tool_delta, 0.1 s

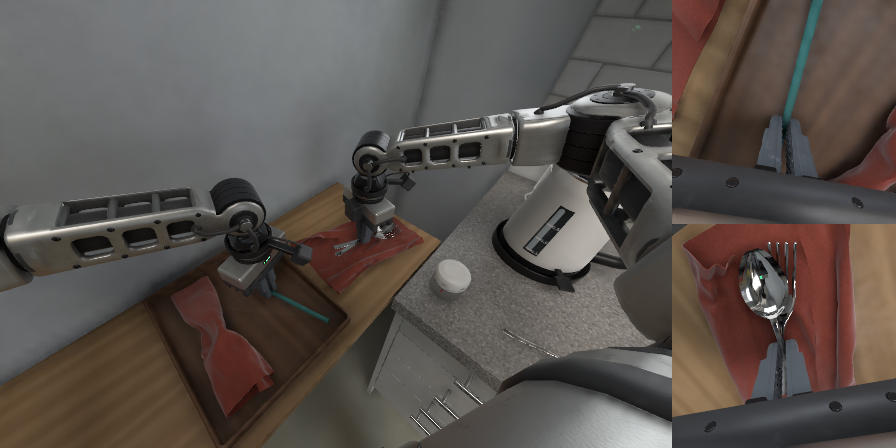R 63 424 385, 0 100 0, 52 0 -86, 6. L -132 427 252, 0 100 0, -46 0 -89, 7. Base. Head -22 45. Camera 445, 0 71 71, 100 0 0

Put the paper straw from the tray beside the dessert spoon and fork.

R500500500500500500497 L500500498500500500499 B500500500 E500500
